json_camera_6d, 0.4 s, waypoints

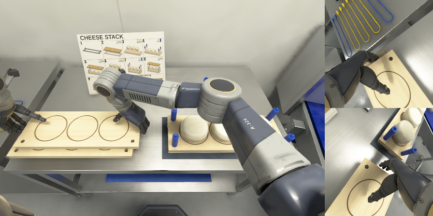R -132 62 644, -41 57 72, 91 25 32, 96, tips 15 -12 123, 21 106 124, 4 106 125, -13 107 121, -28 105 102. L -531 61 643, 41 57 72, 91 -25 -32, 96, tips 15 12 123, 21 -106 124, 4 -106 125, -12 -107 121, -28 -105 102. Base. Head 0 52. Camera 637, 0 -62 -78
{"right": {"position": [-0.132, 0.062, 0.644], "rotation": [0.003, -0.785, 0.620, 0.914, 0.254, 0.317], "gripper": 0.096, "thumb": [0.015, -0.012, 0.123], "index": [0.021, 0.106, 0.124], "middle": [0.004, 0.106, 0.125], "ring": [-0.013, 0.107, 0.121], "little": [-0.028, 0.105, 0.102]}, "left": {"position": [-0.531, 0.061, 0.643], "rotation": [-0.001, -0.784, 0.621, 0.914, -0.253, -0.318], "gripper": 0.096, "thumb": [0.015, 0.012, 0.123], "index": [0.021, -0.106, 0.124], "middle": [0.004, -0.106, 0.125], "ring": [-0.012, -0.107, 0.121], "little": [-0.028, -0.105, 0.102]}, "base": [0.000, 0.000, 0.000], "head": [-0.001, 0.900]}

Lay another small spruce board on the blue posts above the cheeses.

{"right": {"position": [-0.151, 0.061, 0.643], "rotation": [0.003, -0.785, 0.619, 0.913, 0.255, 0.318], "gripper": 0.094, "thumb": [0.015, -0.012, 0.123], "index": [0.021, 0.106, 0.124], "middle": [0.004, 0.107, 0.125], "ring": [-0.013, 0.107, 0.121], "little": [-0.028, 0.104, 0.103]}, "left": {"position": [-0.512, 0.061, 0.642], "rotation": [-0.001, -0.784, 0.621, 0.914, -0.253, -0.318], "gripper": 0.094, "thumb": [0.015, 0.012, 0.123], "index": [0.022, -0.106, 0.124], "middle": [0.004, -0.106, 0.125], "ring": [-0.012, -0.107, 0.121], "little": [-0.028, -0.105, 0.102]}, "base": [0.000, 0.000, 0.000], "head": [0.002, 0.900]}
